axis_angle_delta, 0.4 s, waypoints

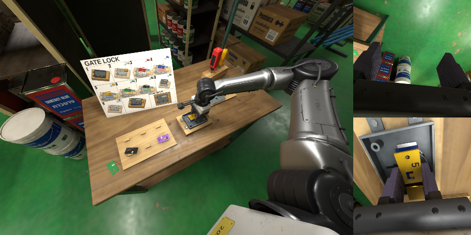R 413 -343 60, 2 10 -99, 98 -21 0, 31. L 46 519 444, 0 0 -100, 0 100 0, 94. Base. Head -39 58. Camera 213 -43 582, 41 -34 -85, -64 -77 0

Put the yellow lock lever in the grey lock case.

right position: 0.1 -0.2 -0.1; rotation: -0.96 0.09 -0.25 0.4; gripper: 1.8
left position: 0.0 0.0 0.0
base: 0.0 0.0 0.0
